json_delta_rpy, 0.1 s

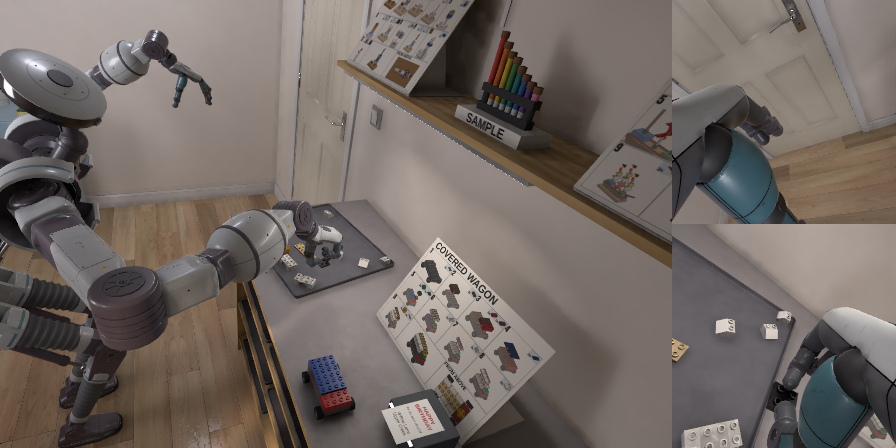R 778 -444 107, 7 1 -100, 100 7 7, 6, tips 24 39 133, 26 76 136, 9 54 83. L 600 481 329, 0 0 -100, -98 -18 0, 119, tips 21 14 152, 30 -130 154, 6 -130 154. Camera 269 -1279 866, 46 71 -53, 87 -47 11

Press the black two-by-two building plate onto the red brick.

{"right": {"position": {"x": -8.5, "y": -21.0, "z": 0.3}, "rotation": {"roll": -0.1, "pitch": 0.1, "yaw": -0.9}, "grip": 0.00}}
